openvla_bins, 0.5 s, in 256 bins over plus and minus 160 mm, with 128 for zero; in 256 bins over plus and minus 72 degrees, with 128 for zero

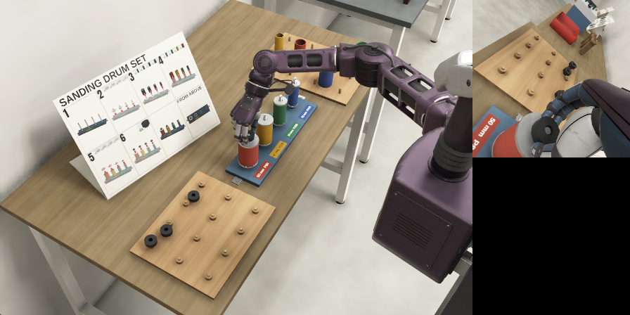R 32 -60 1380, 0 67 75, -58 61 -54, 25, tips 13 20 104, 20 58 105, 5 58 105, -8 34 54, -18 33 49. Base. Camera 1107, 0 -67 -74

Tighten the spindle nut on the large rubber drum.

128 128 129 128 174 178 30 128 128 128 128 126 128 129 126 127 128 128 126 128 129 126 128 128 128
